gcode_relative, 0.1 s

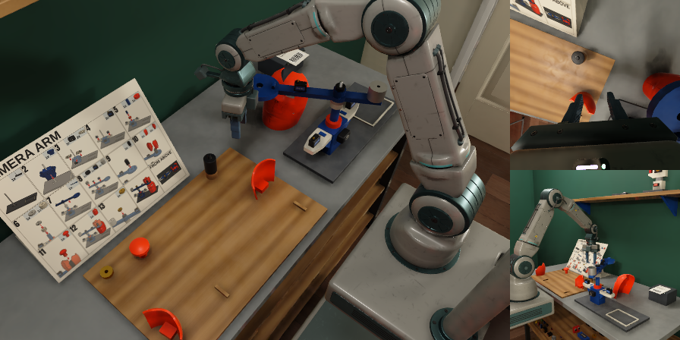R 553 54 182, 0 1 -100, 42 -91 -1, 44. Base. Camera 50 613 946, 39 -49 -78, -78 -63 0

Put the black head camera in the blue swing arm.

G91 G1 X12.4 Y15.7 Z-9.6 A-0.1 B0.1 C-0.3 S44.4
